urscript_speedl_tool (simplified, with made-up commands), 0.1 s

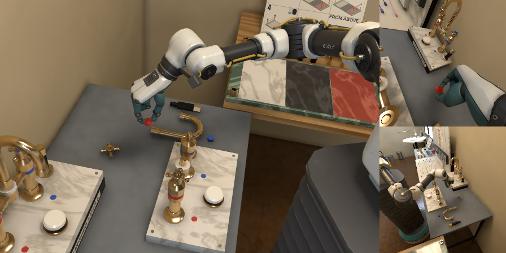R -52 736 801, 0 100 0, -92 0 -38, 8, tips 15 30 125, 15 60 126, 7 45 63, -10 43 56, -22 42 51. Base. Camera 938, 6 69 73, 100 -8 0

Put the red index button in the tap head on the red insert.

speedl(in_tool([0.174, 0.040, -0.055, 0.01, -0.02, -0.13]), a=5)
rq_move(255)
set_thumb([0.000, 0.000, 0.000])
set_index([0.000, 0.000, 0.000])
set_middle([0.000, 0.000, 0.000])
set_ring([0.000, 0.000, 0.000])
set_little([0.000, 0.000, 0.000])
set_base([0.000, 0.000, 0.00])
